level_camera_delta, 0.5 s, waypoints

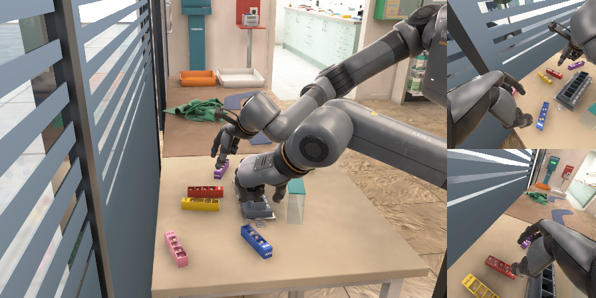R -11 440 934, -38 93 -2, -9 -2 100, 28, tips 17 15 124, 26 77 125, 6 44 75, -13 40 67. L 75 377 638, 12 91 40, 96 0 -28, 28, tips 17 -15 124, 26 -77 125, 6 -44 75, -13 -40 67. Base. Camera 552, 0 40 92, 100 -1 0

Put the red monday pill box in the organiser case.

R494515487497509502501t500500500i500501500m500500500r500500500 L501501498501500500499t500500500i500500500m500500500r500500500 B500500500
